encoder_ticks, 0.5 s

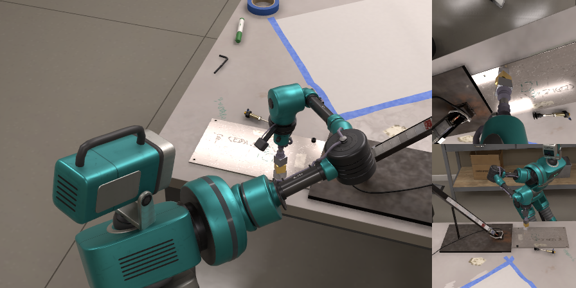R joints 68 118 -48 105 -70 79 -137, 282 -467 78, 0 0 -100, 77 64 0, 0. Torso joints 354. Camera -880 264 1333, 68 -32 -66, -44 -90 -2
2822,3396,1503,3240,1253,2947,491,0,354

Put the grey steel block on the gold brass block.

2822,3395,1498,3241,1251,2943,491,40,354
